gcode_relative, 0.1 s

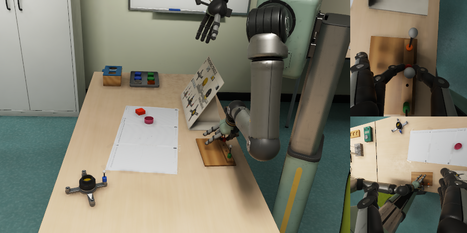R 339 -30 1263, 9 42 -90, 56 -77 -31, 126, tips 0 -75 145, 23 74 147, 0 74 147, -23 74 147. L 224 -81 802, 24 -42 -87, -86 -52 2, 12, tips 0 15 144, 23 -89 140, 0 -14 146, -23 -85 142. Base. Camera -97 1267 1610, 35 -82 -46, -90 -42 6

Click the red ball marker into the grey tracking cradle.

T2 G91 G1 X1.0 Y1.8 Z0.5 A0.0 B0.0 C0.0 S0.0
T2 M100 (thumb) 0.0 -2.2 -0.5
T2 M100 (index) 0.0 -1.1 -1.2
T2 M100 (middle) 0.0 3.3 -1.4
T2 M100 (ring) 0.0 -1.1 -1.7
